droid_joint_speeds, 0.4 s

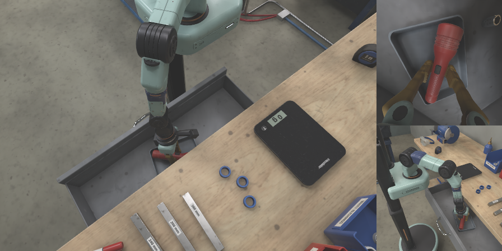R joints 53 84 81 -108 -11 11, 301 -253 33, 27 -5 -96, 68 -70 22, 29. Torso joints 830. Camera 502 -316 783, -33 21 -92, 60 80 -3

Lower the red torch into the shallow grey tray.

[0.00, 0.00, 0.00, -0.02, 0.00, 0.02, 0.58, 0.000]
